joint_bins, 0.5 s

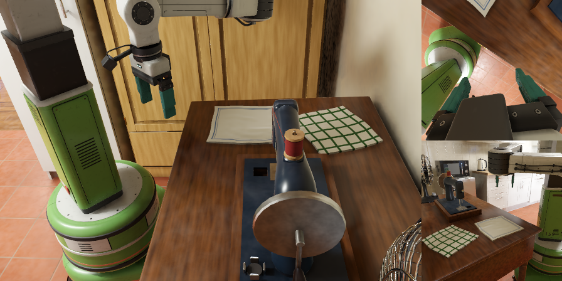R joints 78 91 78 118 83 100 -16, 34 -378 180, 0 0 -100, 0 -100 0, 94. Torso joints 305. Camera -323 -1078 603, 48 66 -57, 77 -63 -9

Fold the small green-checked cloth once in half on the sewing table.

79 132 135 151 125 116 170 130 128
